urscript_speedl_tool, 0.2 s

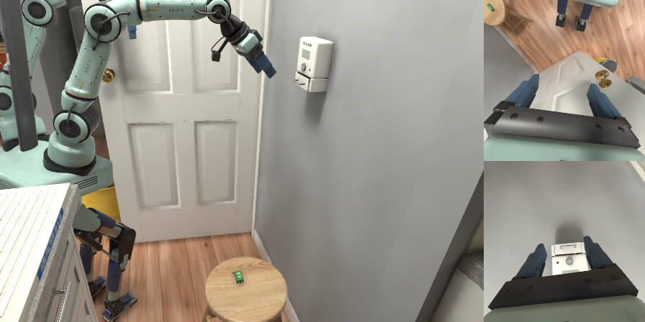R 77 205 987, 62 75 22, -37 3 93, 73. L -456 158 1315, 0 100 0, -87 0 49, 94. Camera 1368, 2 47 88, 100 -3 0

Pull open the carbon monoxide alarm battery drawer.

speedl(in_tool([-0.066, 0.003, 0.082, 0.12, -0.21, 0.18]), a=5) # right
rq_move(49) # right
speedl(in_tool([0.000, 0.000, 0.000, 0.00, 0.00, 0.00]), a=5) # left
rq_move(0) # left
